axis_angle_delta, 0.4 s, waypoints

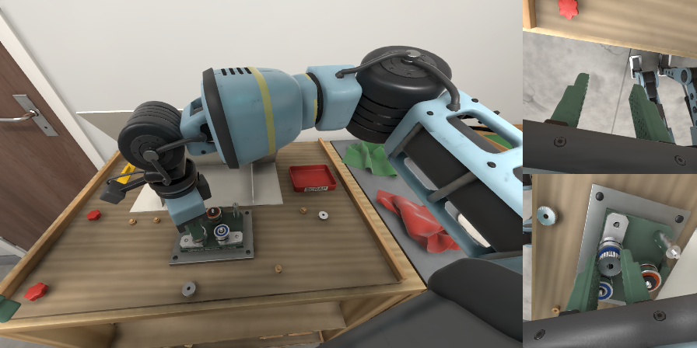R 448 29 957, 0 1 -100, 97 23 0, 23. L 379 284 1003, 0 0 -100, -33 -95 0, 45. Base. Camera 203 -27 1288, 71 -25 -66, -33 -94 0

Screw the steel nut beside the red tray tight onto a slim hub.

right position: 0.0 -0.1 -0.1; rotation: -0.01 0.00 -1.00 53.5; gripper: 0.0
left position: 0.0 -0.1 0.0
base: 0.0 0.0 0.0
